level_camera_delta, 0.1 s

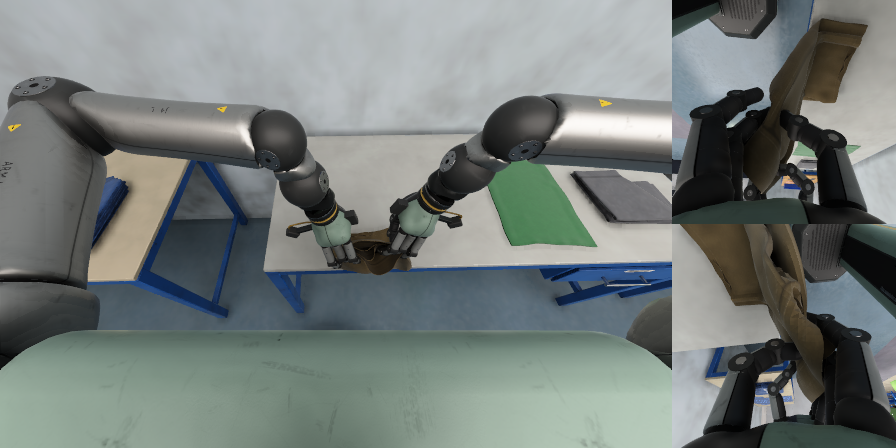R 127 470 248, -32 95 -3, 0 -3 -100, 0, tips 0 12 123, 23 25 147, 0 17 148, -23 25 146. L 27 486 236, 33 94 -2, 0 3 100, 0, tips 0 1 139, 23 -31 147, 0 -16 147, -23 -25 147. Base. Head 0 58. Camera 1565, 0 85 53, 100 0 0

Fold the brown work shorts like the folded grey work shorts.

R501515503t500504497i500500500m500487497r500500501 L500514502500500499500t500490494i500500500m500515494r500500500 B500500500
